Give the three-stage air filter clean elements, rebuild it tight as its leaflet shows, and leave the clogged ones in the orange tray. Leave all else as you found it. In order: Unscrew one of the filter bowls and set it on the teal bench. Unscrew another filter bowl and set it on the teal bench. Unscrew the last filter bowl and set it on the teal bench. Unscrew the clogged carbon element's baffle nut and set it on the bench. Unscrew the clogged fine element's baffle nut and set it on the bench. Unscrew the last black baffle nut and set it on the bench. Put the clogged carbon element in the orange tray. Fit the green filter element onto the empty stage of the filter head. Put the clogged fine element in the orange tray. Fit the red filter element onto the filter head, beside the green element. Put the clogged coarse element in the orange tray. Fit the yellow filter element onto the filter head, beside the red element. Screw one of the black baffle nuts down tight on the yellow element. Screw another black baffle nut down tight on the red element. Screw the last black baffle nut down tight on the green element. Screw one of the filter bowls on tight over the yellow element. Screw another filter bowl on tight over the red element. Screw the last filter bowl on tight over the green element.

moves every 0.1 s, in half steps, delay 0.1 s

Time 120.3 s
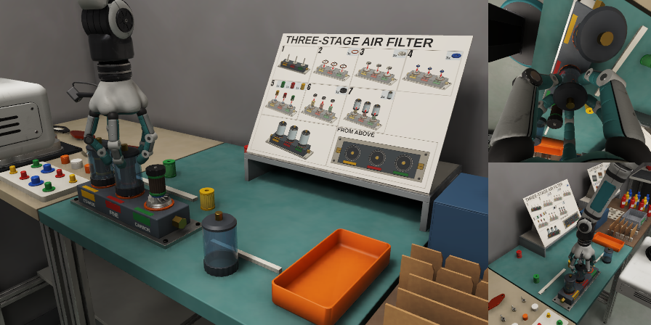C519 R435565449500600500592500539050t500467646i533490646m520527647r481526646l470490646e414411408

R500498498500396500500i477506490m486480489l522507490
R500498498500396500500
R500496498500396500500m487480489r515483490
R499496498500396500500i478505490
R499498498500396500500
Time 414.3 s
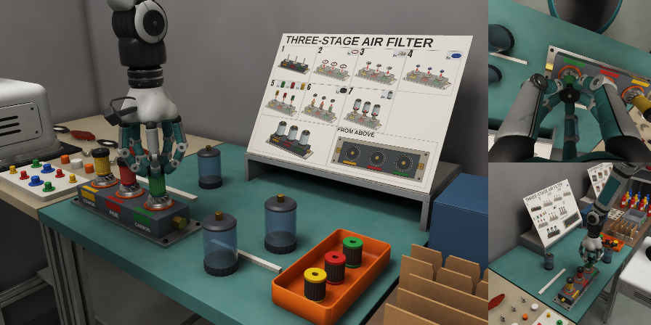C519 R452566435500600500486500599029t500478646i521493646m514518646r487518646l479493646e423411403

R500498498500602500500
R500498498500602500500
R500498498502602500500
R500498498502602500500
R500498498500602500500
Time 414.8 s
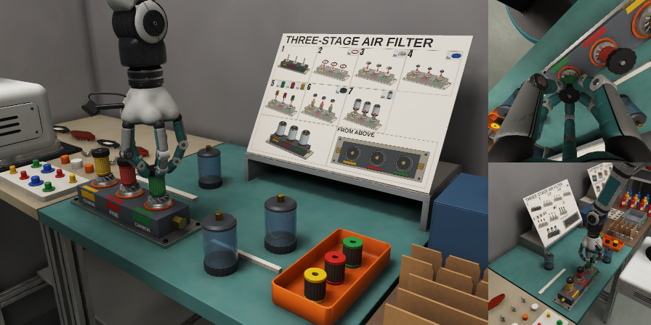C519 R452566435500600500574500567029t500478646i521493646m514518646r487518646l479493646e423411403

R500498498500602500500i484507491m487487490r509485491l516504491
R500498498500602500500
R500498498500602500500
R500498498502602500500
R500498498502602499500
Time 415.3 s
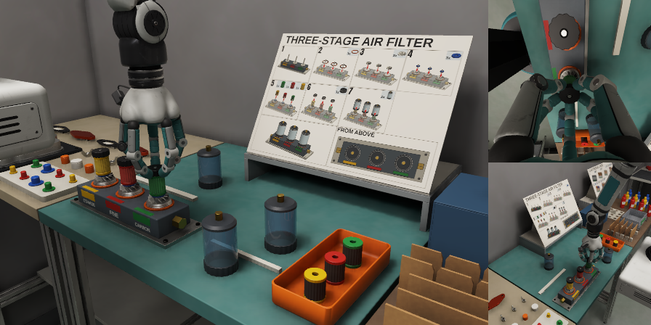C519 R452566435500600500597500477029t500478646i521493646m514518646r487518646l478494646e423411403

R500498498500604500500
R500498498500604500500i485509491r507483491l517501491
R500498498500604500500i486511491m484489490l517499492
R500498498500604500500i486513491m482490490r504481491l518497492
R501498496500604500500i489516492m480492491r501479491l520492492
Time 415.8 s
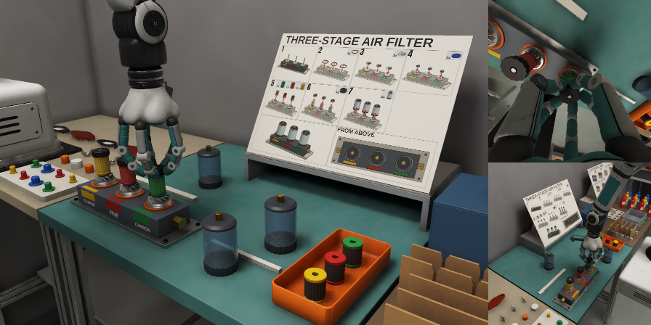C519 R452566435500600500537500407029t500478646i518488645m518514645r492522646l477500645e423411403

R499498496500582500500i491519492m479495491r499477491l521488491
R499498498500556500500i492521493m478497491r498476491l522486491
R499498498500494500500
Ri489515492m482496492r496477491
hold
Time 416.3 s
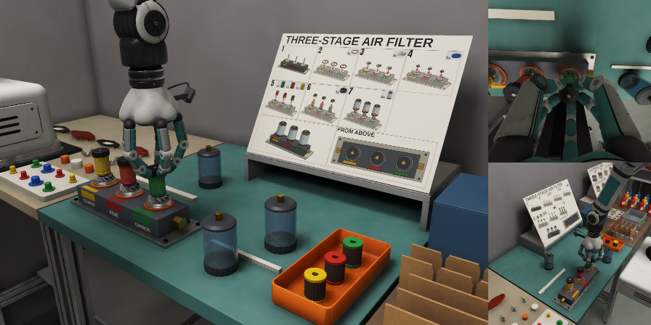C519 R452566435500600500500500400028t500476646i521495646m512517645r489519646l478492646e423411403

Rt500514493i487510492m486492492l520498490
hold
Rt500511495i489506494m491492494r505486493l516501493
R500500500500500500500t500504498i496503498m496497498r501494498l506500498
R500500500500498500500t500499500i501500500m500501500r501500500l500499500
R500500500500496500500r499500500l500499500
R499500498500496498500t500499500i501500500m500501500l500499500
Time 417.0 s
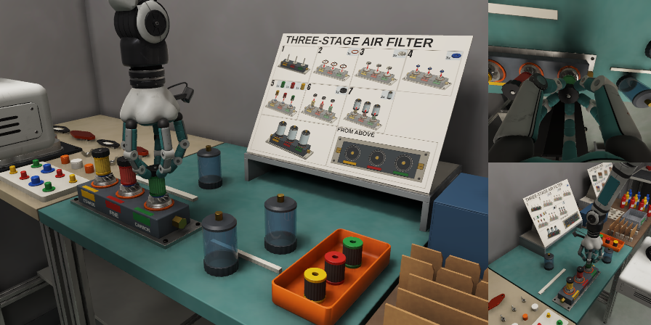C519 R452566435500600499502499400031t500475647i522495646m512519646r486519647l476491647e423411403

Rt500499500i501500500r499500500l500499500
R500498498t500497500i503500500m501502500r498501500l498498500
R500498498t500497500i504499500m501503499r498502499l496498499
Ri503499500l497499499
R499498498t500500499i501499500m501501500l500501500
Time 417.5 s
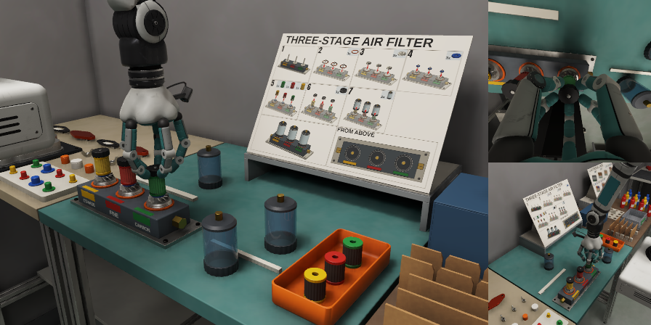C519 R452566435500600500504500400037t500472647i526495646m513522645r484521646l474489646e423411403

R499484498t500497500i503497500m504503501r498504500l497500500
R500468498502496500500t500493500i507496500m507506501r496507500l494499500
R504462507502472500500t500490500i510495500m508508501r494509500l490498500
R509466521500446502500t500489500i511495500m508509500r493510500l489497500
R518476544498418501500t500489500i511495500m508510500r493510500l488497500
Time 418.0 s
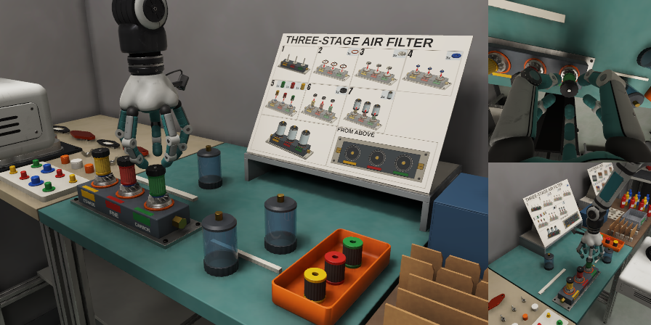C519 R452560437500600500518500402055t500464646i534490646m520528646r479529646l466488646e419409399

R526486564500396500500t500489500i511496500m508510500r493510500l489497500
R531496577500388500500
R535502585500388500500
R535506587502390500500
R535508587502390500500
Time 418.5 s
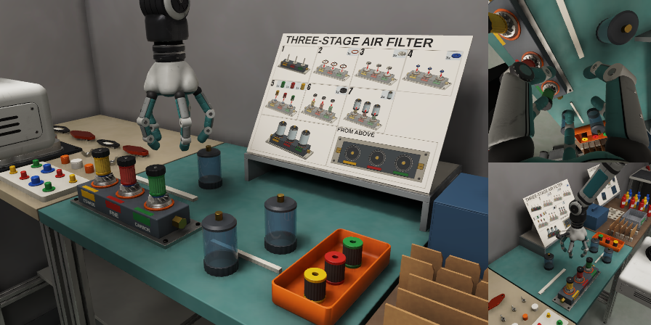C519 R460558457500600499592500461082t500451646i546485646m529539646r471540646l454485646e423413407

R533512584502392500500
R534514582502392500500
R531514575500392500500
R527516568500392500500
R520518552502402500500
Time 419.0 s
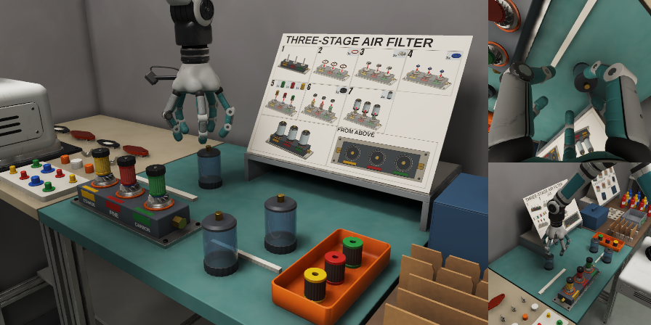C519 R469562480500600499580501560082t500451646i546485646m529539646r471540646l454485646e430423422

R516520535502420499500
R510514519502448499500
R503504505502478500500
hold
hold
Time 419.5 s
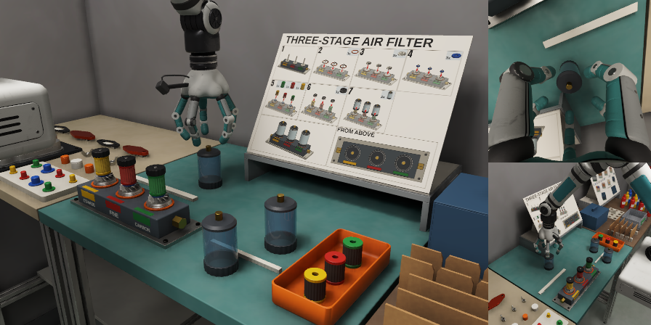C519 R471566487500600500540501592082t500451646i546485646m529539646r471540646l454485646e433429428

R501502496
R501522496t500503500i497501500m498497500r502497500l503501500
R501544496t500507500i494502500m496495500r504495500l506502500
R500550498t500510500i491503500m494492500r506492500l509503500
R500546498t500511500i490503500m493491500r507491500l511504500
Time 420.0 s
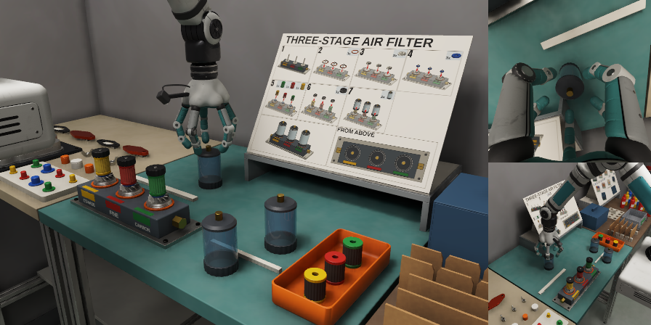C519 R471572487500600500540501591074t500456646i542487646m526536646r473537646l457486646e434432430

R499528496t500511500i490503500m493491500r506491500l511504500
R499512496t500510500i490503500m494491500r506491500l510503500
Rt500504500i496501500m497496500r502497500l504501500
Rt500501500i501500500m500499500l501500500
Rt500506497i492502497m494492496r505493496l509503496
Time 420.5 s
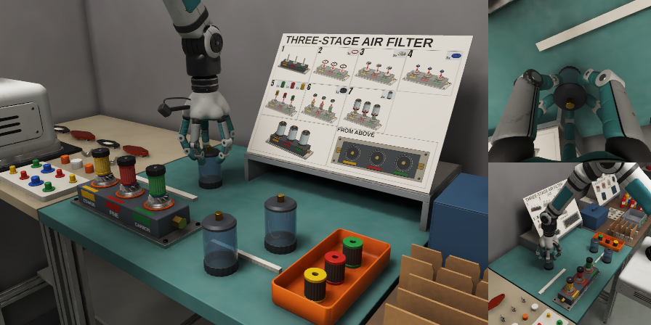C519 R471578487500600500541500591052t500467647i532490647m520528647r480528647l468490647e436436433

Rt500513494i484505493m489485492r511486492l517505492
Rt500517493i478507490m486480489r514481490l522507490
Rt500516493
hold
R500492498r512483491
R500482498500494500500
R495460495500472500500
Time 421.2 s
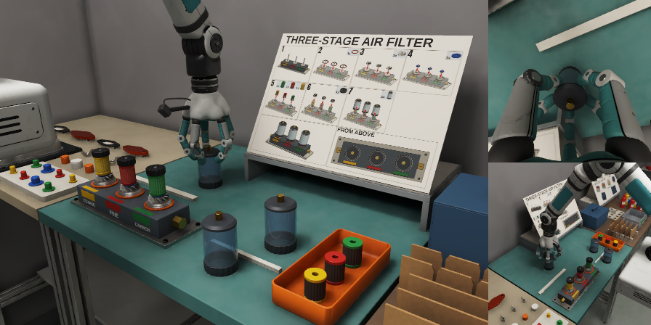C519 R471578487500600500541500591048t500469646i531490646m519527646r481526646l470490646e436436433

R487442493500444500500
R472426487500416500500
R456422479500398500500
R441426473500390500500
R429436469500388500500
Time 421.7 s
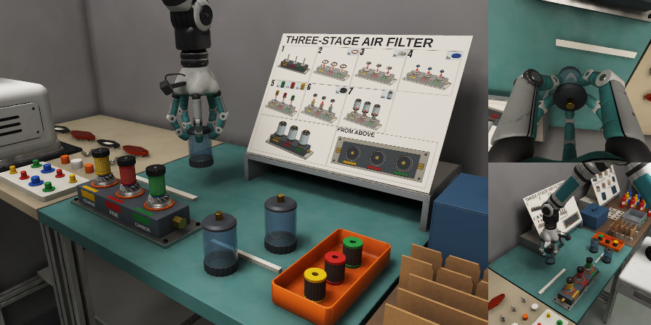C519 R465562485500600500481500598048t500469646i531490646m519527646r481526646l470490646e429425425

R422446467500390500500
R418452464500390502500
R417458461498388501500
R414464463500388500500
R412468462500390500500
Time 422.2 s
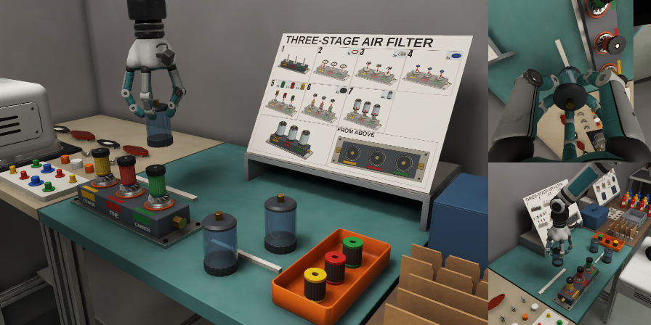C519 R444547475500600500405500531048t500469646i531490646m519526646r481526646l470490646e414412410

R413470460500390502500
R420478464498390501500
R431488469500392502500
R450504478500408502500
R469516484500430502500
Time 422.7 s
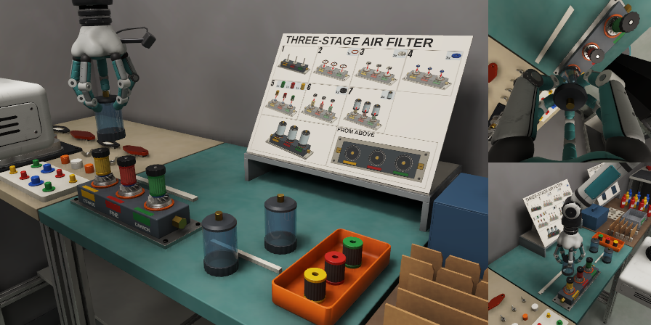C519 R422541466500600500426500433048t500469646i531490646m519526646r481526646l470490646e404406397

R486520490500460502500
R495518497
R500510498
hold
hold
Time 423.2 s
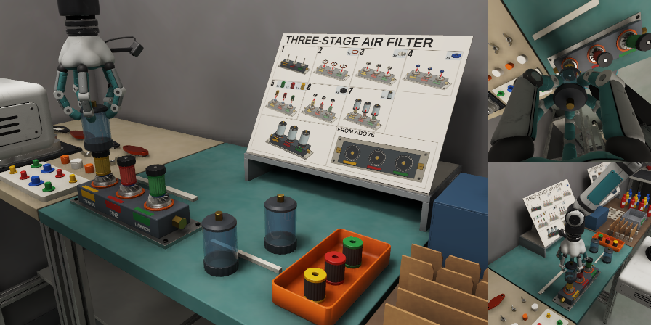C519 R417546464500600500452500412048t500469646i531490646m519526646r481526646l470490646e403406399

hold
R500506498i479505490
R500516498
R500530498
R500540498
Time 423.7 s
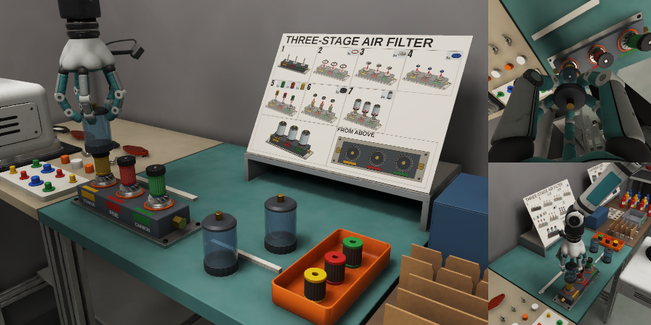C519 R417547464500600500452500412048t500469646i531490646m519526646r481526646l470490646e404407400

R500544498
R501546496
R501540496
R501532496
R500522498
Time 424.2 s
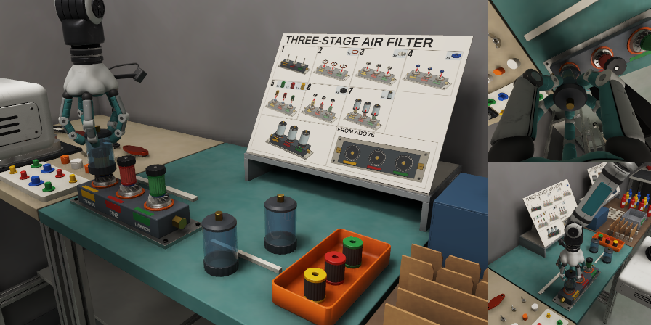C519 R417560464500600500452499412048t500469646i531490646m519526646r481526646l470490646e406411411

R500512498
R500504498
hold
hold
R501500496500502498500
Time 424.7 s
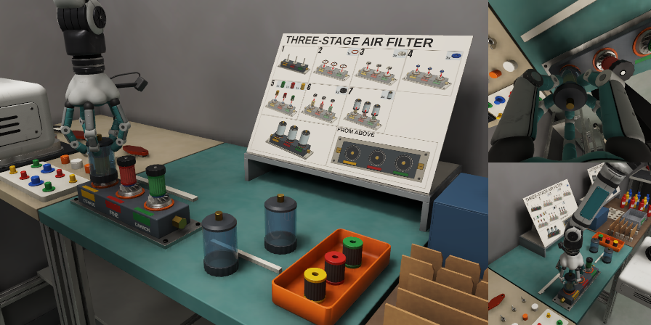C519 R417563464500600500452500412048t500469646i531490646m519526646r481526646l470490646e407412414

R501504496500506500500
R499504498500518500500
R500502498500536500500
R501500496500566500500
R501500496500592500500
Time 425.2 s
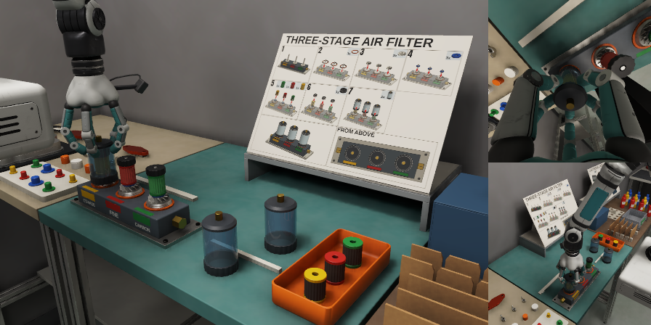C519 R417564464500600500439500421048t500469646i531490645m519526646r481526646l470491646e407413415

R501500496500602500500
R501500496500604500500
R501500496500604500500
R501500496500604500500
R501500496500604500500
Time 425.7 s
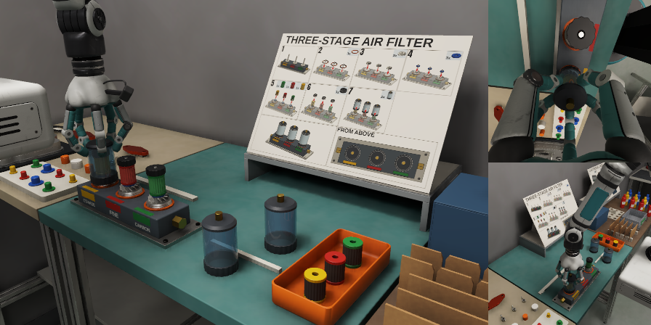C519 R417564464500600500400500502048t500469646i531490645m519526646r481526646l470491646e407413415

R499500496500604500500
R499500496500604500500
R499500496500604500500
R499500496500604500500
R499500496502604500500
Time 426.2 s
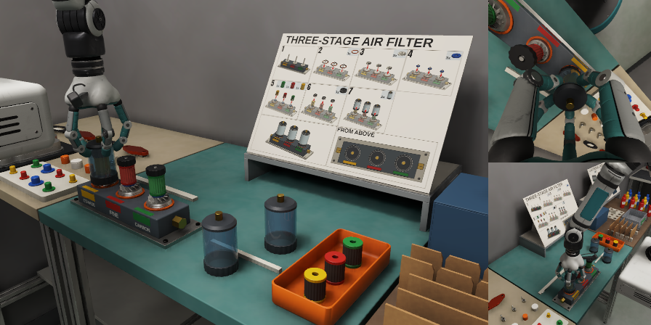C519 R417564464500600500446500584048t500469646i531490645m519526646r481526646l470491646e407413415

R499500498502604500500
R499500498500604500500
R499500498500604500500
R499500498500604500500
R499500498502604500500
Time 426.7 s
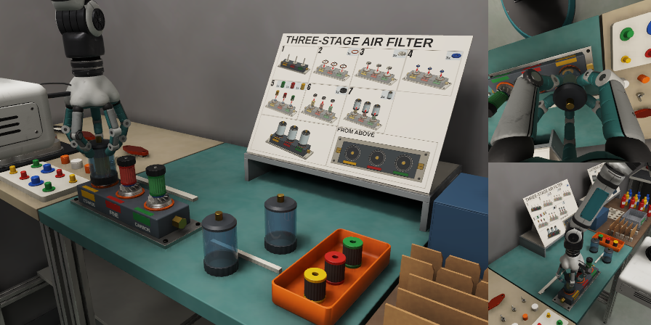C519 R417564464500600500541500591048t500469646i531490645m519526646r481526646l470491646e407413415

R499500498502604500500i480506491m487480490l521505490
R500500498500604500500
R500500498500604500500
R500500500500604500500
R500500498502604500500
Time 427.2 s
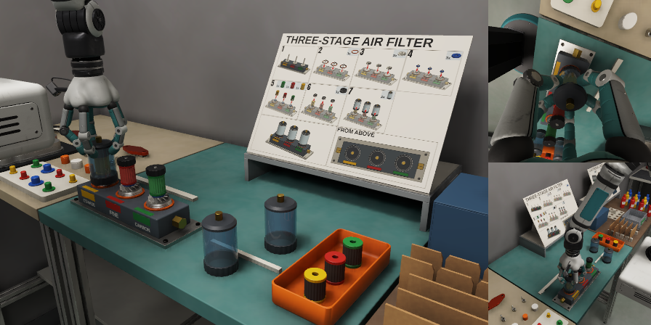C519 R417564464500600500599500516048t500469646i531490645m519526646r481526646l470490646e407413415

R500500498502604500500
R500500500500604500500
R500500500500604500500
R500500498500602500500
R500500498500604500500
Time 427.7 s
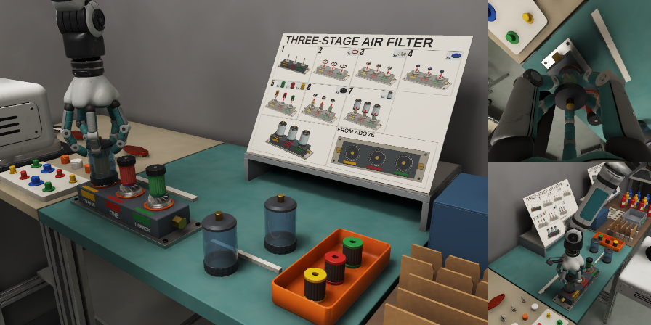C519 R417564464500600500567500426048t500469646i531490645m519526646r481526646l470490646e407413415

R500500498500598500500
R500500498500560500500
R500500498500520500500
hold
hold
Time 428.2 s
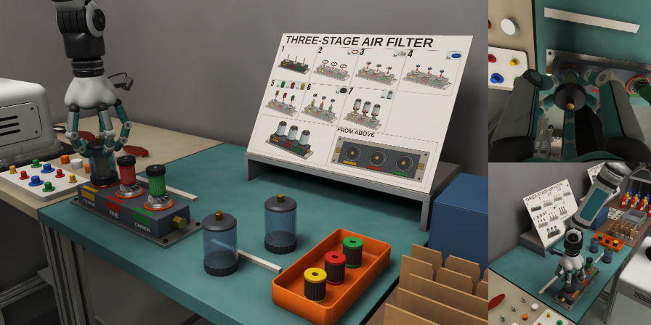C519 R417565464500600500508500400048t500469646i531490645m519526646r481526646l470490646e407413415

R500500498500496500500t500508497i489503496m493490495r506491496l511503496
R500500498500494500500t500499500i499500500m500499500r500499500l501500500
R501500496500494500500i501500500m501500500r500501500l499500500
R501500496500494500500m501500500r500501500
R500500498500492500500t500500499m501500500
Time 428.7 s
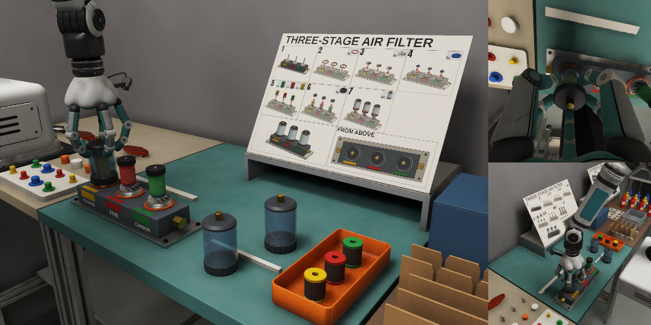C519 R417564464500600500510500401052t500467646i533490646m520528646r480527646l469489646e407413415

R501500496500484500500t500499500i501500500m501501500r500501500l499500500
R501500496500450500500t500497500i503498500m502503500r498503500l497499500
R500498498500416500500t500496500i503498500l496499500
R500498498502400500500t500498500i502499500m501501500r499502500l498500500
R500498498502398500500t500498500l498500500
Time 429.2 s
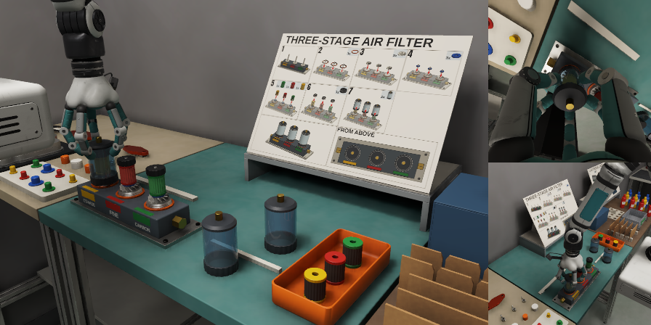C519 R417565464500600500554500416058t500463646i535489646m522530646r478530646l466489646e407413415

R501498496500398500500m500501500
R500498498500398500500r499501500
R500498498500398500500
R500498498500398500500l499499500
R501498496500398500500
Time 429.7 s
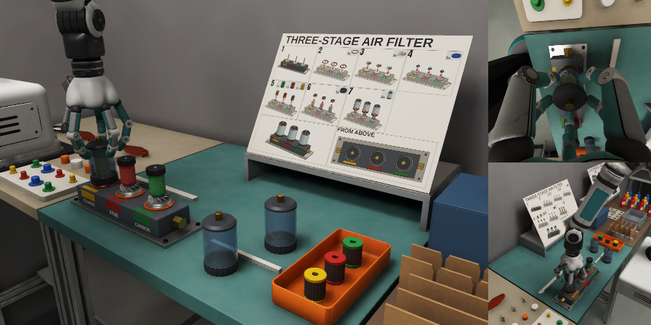C519 R417565464500600500600500497060t500462646i536489646m522531647r478531646l464489646e407413415

R501498496500398500500
R500498498500398500500
R500498498500398500500
R500498498500398500500
R501498496500398500500
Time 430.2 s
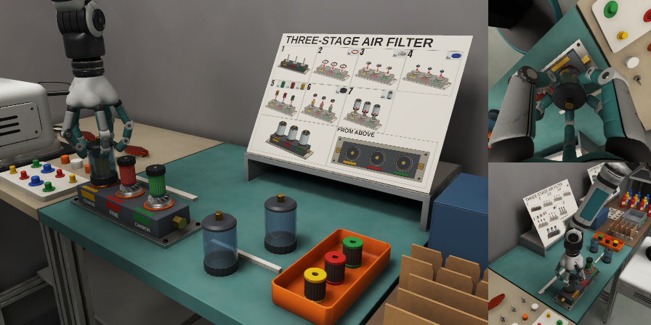C519 R417565464500600500558500581061t500462646i536489646m522531647r477531646l463488646e407413415

R500498498500398500500
R499498498500398500500
R499498498500398500500
R501498496500398500500
R501498496500398500500
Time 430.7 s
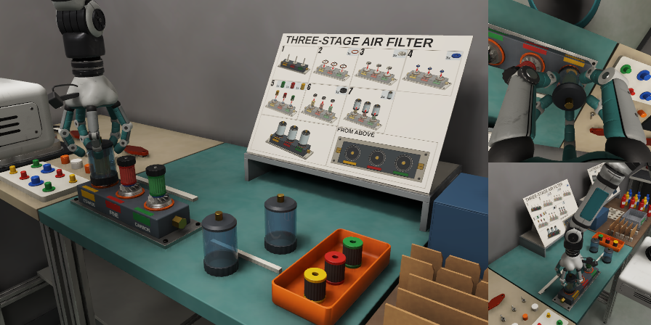C519 R417564464500600500466500594061t500462646i536489646m522531647r477531646l463488646e407413415

R500498498500398500500
R500498498500398500500
R500498498500398500500
R500498498500404500500
R501498496502438500500
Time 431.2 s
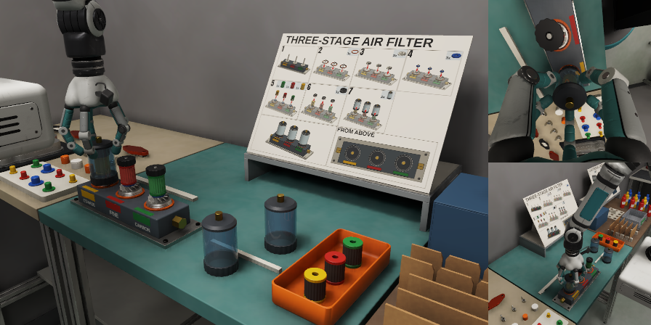C519 R417564464500600499403500525061t500462646i536489646m522531647r477531646l463488646e407413415

R501498496502476500500
hold
hold
R499500498500504500500m500499500l501501500
R500500498500508500500t500504500i497501500m498496500r502497500l504502500
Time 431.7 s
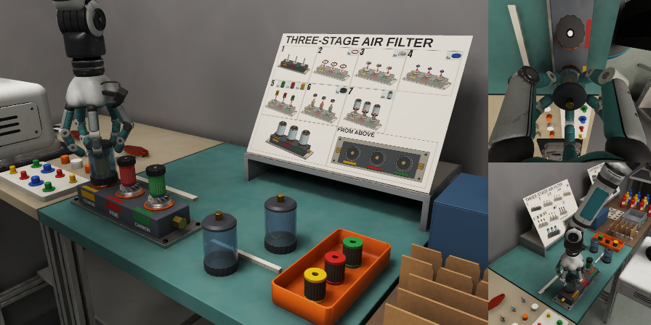C519 R417564464500600500400500506061t500462646i536489646m522531647r477531646l463488646e407413415

R500498498500510500500t500507500i493502500r504494500l507503500
R500498498500512500500t500504500i497501500m497496500r505493500l504501500
R501498496500522500500t500504500i496501500m497496500r502497500l504501500
R501498496500538500500t500501500i499500500m499499500r500499500l501500500
R501498496500566500500t500506498i491503497m494493497r505493497l509503497
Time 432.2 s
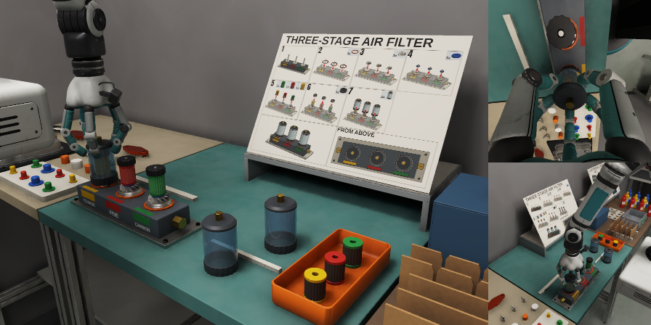C519 R417564464500600500402500522051t500467647i532489646m520527647r480527647l468490647e407413415

R500500498500590500500t500512495i483506493m489486492r511485492l518505492
R499500498500602500500t500516493i478508490m486481489r514480489l523507489
R499498498500604500500r513481490
R500498498500604500500r513482490
R500498498500604500500
